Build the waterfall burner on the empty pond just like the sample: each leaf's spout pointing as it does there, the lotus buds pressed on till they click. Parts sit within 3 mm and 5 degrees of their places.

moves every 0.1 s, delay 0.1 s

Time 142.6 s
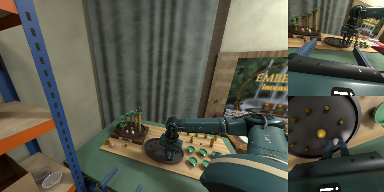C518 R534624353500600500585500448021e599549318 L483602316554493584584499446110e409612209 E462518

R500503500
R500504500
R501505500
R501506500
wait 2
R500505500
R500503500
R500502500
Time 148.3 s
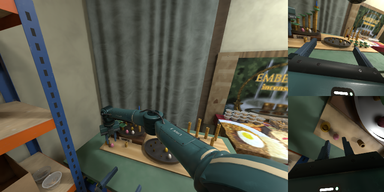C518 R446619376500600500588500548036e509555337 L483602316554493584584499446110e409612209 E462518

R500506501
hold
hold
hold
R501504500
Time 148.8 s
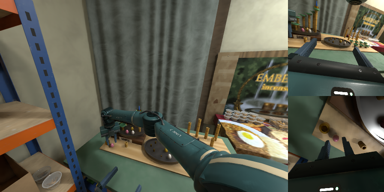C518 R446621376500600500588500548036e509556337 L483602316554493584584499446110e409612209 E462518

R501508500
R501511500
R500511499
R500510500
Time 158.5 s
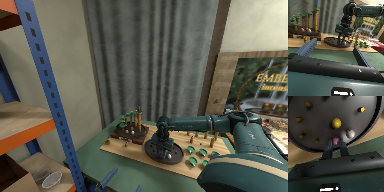C518 R523624355500600500587500451020e590551326 L483603316554493584584499446110e409612209 E462518

hold
R499500499500500501509
hold
R499499499500500500500
R499499499500500500509
R499498499
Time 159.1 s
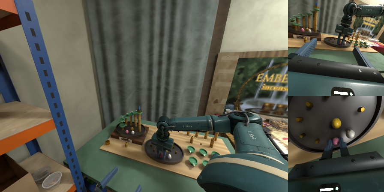C518 R523624355500600501587500451021e591551326 L483603316554493584584499446110e409612209 E462518

R499497499
hold
R499497499500500500509
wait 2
R499498499500500500514
R499498499500500500507
R500498500
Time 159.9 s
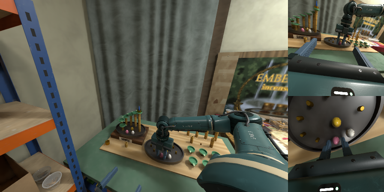C518 R523623355500600501587500451033e591551326 L483603316554493584584499446110e409612209 E462518

R500488501
R500477502
R499472501
R496472501500499500500
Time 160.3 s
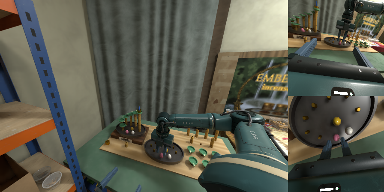C518 R523617355500600501587500451028e591550325 L483603316554493584584499446110e409612209 E462518

R487473504500495500500
R476476509500491500505e480493516 Le500501500
R465486514499487500500
R458494518500483500503
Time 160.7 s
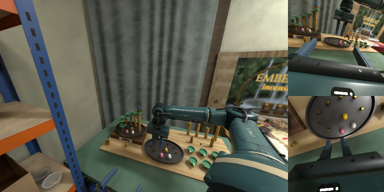C518 R515605358500600501591501459028e587548329 L483602316554493584584499446110e409612209 E462518

R455499519500482500500
R454499519500482500504
R453498518500482500500
R453497518501482500500
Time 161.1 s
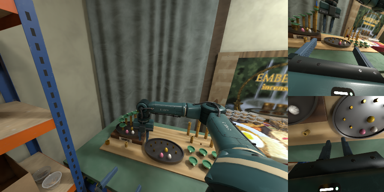C518 R496604366500600499599500486032e569547339 L483602316554493584584499446110e409612209 E462518

R452497518501482500500
R453499518501483501500
R461506516501486501500
R470513513501489500500
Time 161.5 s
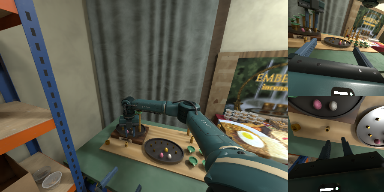C518 R476604373500600500599500512032e547547344 L483602316554493584584499446110e410612209 E462518

R484519508500493500505
R496521504e495505499
R502520502501500501497 Le499499501
R501517500
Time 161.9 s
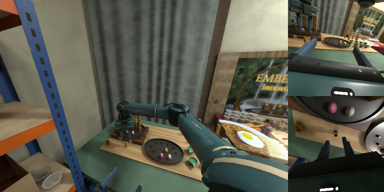C518 R470612376500600500598500520036e537551344 L483603316554493584584499446110e410613209 E462518

R500514500
R499510500500500500500
R500509500
R500508501
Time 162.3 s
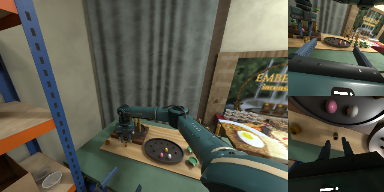C518 R470617376500600500598500520034e537553344 L483602316554493584584499446110e409612209 E462518

R501505501
hold
hold
hold
R499503501
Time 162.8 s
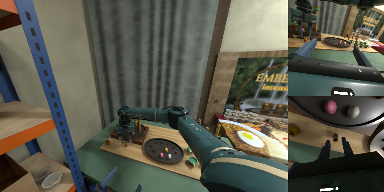C518 R470619376500600500598500520034e537554344 L483602316554493584584499446110e409612209 E462518

R499507501
R498509501
R498508502
R499507501
